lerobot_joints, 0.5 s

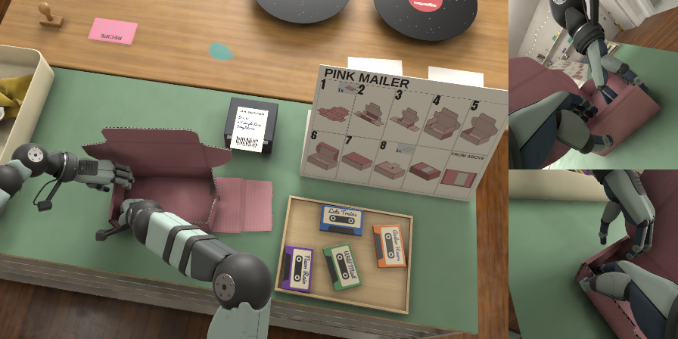R joints 118 11 52 92 32 -12 -10, 516 25 34, -34 25 -91, 92 27 -27, 32, tips 31 45 100, 22 89 104, 3 90 105, -13 84 104. L joints 106 21 47 61 -1 -52 -88, 606 55 66, 2 -25 -97, -7 97 -25, 44, tips 12 -11 104, 17 -67 105, 3 -68 105, -10 -68 102. Torso joints 616. Base. Camera 224 -263 1100, 38 0 -92, 1 -100 1
{"right_j1.pos": 118.1, "right_j2.pos": 11.4, "right_j3.pos": 51.9, "right_j4.pos": 92.0, "right_j5.pos": 32.4, "right_j6.pos": -11.8, "right_j7.pos": -10.2, "right_grip.pos": 40, "right_thumb_x.pos": 31.4, "right_thumb_y.pos": 44.5, "right_thumb_z.pos": 99.8, "right_index_x.pos": 22.2, "right_index_y.pos": 89.2, "right_index_z.pos": 104.3, "right_middle_x.pos": 3.1, "right_middle_y.pos": 89.9, "right_middle_z.pos": 105.2, "right_ring_x.pos": -13.4, "right_ring_y.pos": 84.3, "right_ring_z.pos": 103.8, "left_j1.pos": 106.2, "left_j2.pos": 21.1, "left_j3.pos": 47.3, "left_j4.pos": 60.8, "left_j5.pos": -1.3, "left_j6.pos": -52.1, "left_j7.pos": -88.0, "left_grip.pos": 54, "left_thumb_x.pos": 12.4, "left_thumb_y.pos": -10.9, "left_thumb_z.pos": 104.3, "left_index_x.pos": 17.2, "left_index_y.pos": -67.1, "left_index_z.pos": 105.3, "left_middle_x.pos": 3.5, "left_middle_y.pos": -67.6, "left_middle_z.pos": 105.1, "left_ring_x.pos": -10.4, "left_ring_y.pos": -68.1, "left_ring_z.pos": 102.4, "t1.pos": 616.5, "forward.pos": 0.0, "left.pos": 0.0, "turn_left.pos": 0.0}

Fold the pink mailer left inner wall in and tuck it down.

{"right_j1.pos": 117.3, "right_j2.pos": 11.4, "right_j3.pos": 51.8, "right_j4.pos": 91.4, "right_j5.pos": 32.3, "right_j6.pos": -13.0, "right_j7.pos": -10.3, "right_grip.pos": 22, "right_thumb_x.pos": 29.4, "right_thumb_y.pos": 50.1, "right_thumb_z.pos": 96.9, "right_index_x.pos": 25.7, "right_index_y.pos": 89.5, "right_index_z.pos": 104.3, "right_middle_x.pos": 2.9, "right_middle_y.pos": 89.7, "right_middle_z.pos": 104.5, "right_ring_x.pos": -16.0, "right_ring_y.pos": 78.0, "right_ring_z.pos": 104.5, "left_j1.pos": 101.9, "left_j2.pos": 19.4, "left_j3.pos": 45.9, "left_j4.pos": 57.9, "left_j5.pos": -3.2, "left_j6.pos": -51.6, "left_j7.pos": -89.8, "left_grip.pos": 55, "left_thumb_x.pos": 12.5, "left_thumb_y.pos": -10.8, "left_thumb_z.pos": 105.0, "left_index_x.pos": 17.2, "left_index_y.pos": -67.2, "left_index_z.pos": 105.2, "left_middle_x.pos": 3.4, "left_middle_y.pos": -68.1, "left_middle_z.pos": 105.1, "left_ring_x.pos": -10.4, "left_ring_y.pos": -67.9, "left_ring_z.pos": 102.4, "t1.pos": 616.2, "forward.pos": -0.1, "left.pos": 0.0, "turn_left.pos": 0.0}
